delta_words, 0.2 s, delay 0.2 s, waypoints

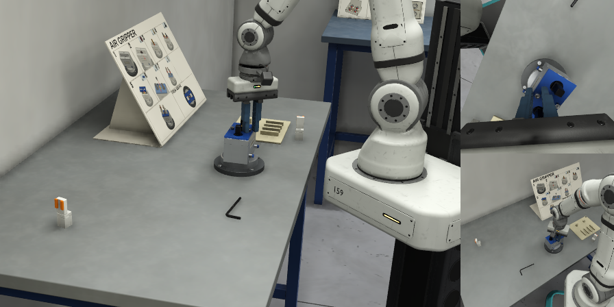R 70 572 1590, 0 100 0, -92 0 -39, 14. Base. Camera 681, 1 37 93, 100 -4 0

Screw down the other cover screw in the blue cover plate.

R right 4 away 4 ccw 51 B499500500
